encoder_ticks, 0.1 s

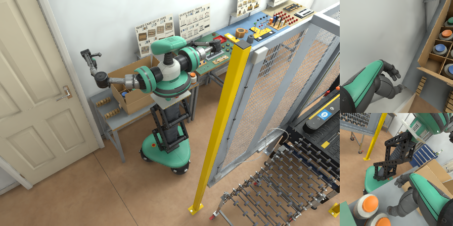R joints 63 90 -91 90 125 -86 -129, 260 -442 219, -4 6 -100, -49 87 8, 65, tips 15 7 124, 23 87 126, 7 87 125, -10 41 66, -21 39 59. L joints 89 58 -82 67 94 -74 -22, 560 391 383, -23 13 -97, -84 48 26, 17, tips 15 -31 124, 24 -62 125, 6 -63 125, -10 -40 66, -21 -39 59. Torso joints 382. Base. Camera -1116 808 1765, 51 -37 -78, -58 -81 1
2767,3067,1018,3075,3472,1074,583,65,15,7,124,23,87,126,7,87,125,-10,41,66,-21,39,59,3055,2703,1114,2809,3123,1201,1802,17,15,-31,124,24,-62,125,6,-63,125,-10,-40,66,-21,-39,59,382,0,0,2048

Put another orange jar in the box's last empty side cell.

2718,3041,987,2991,3478,1104,488,65,15,7,124,23,87,126,7,87,125,-10,41,66,-21,39,59,3055,2702,1114,2808,3123,1201,1801,17,15,-31,124,24,-62,125,7,-63,125,-10,-40,66,-21,-40,59,382,0,0,2048
